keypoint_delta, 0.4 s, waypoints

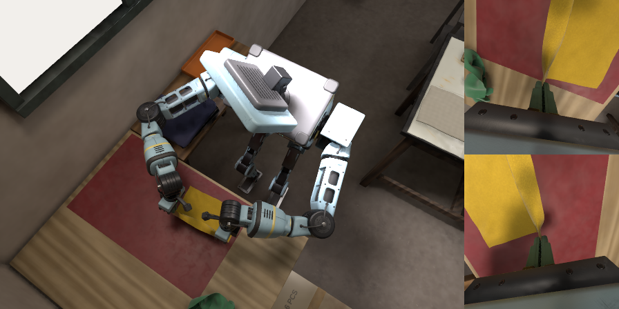R -241 1262 366, -11 98 -17, -46 -20 -86, 2. L -30 1260 256, -11 98 -17, 46 20 87, 2. Base. Camera 1364, 0 90 44, 100 0 0

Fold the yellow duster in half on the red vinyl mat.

R535514567471486452476481462 L533515564474490459472477455 B500500500
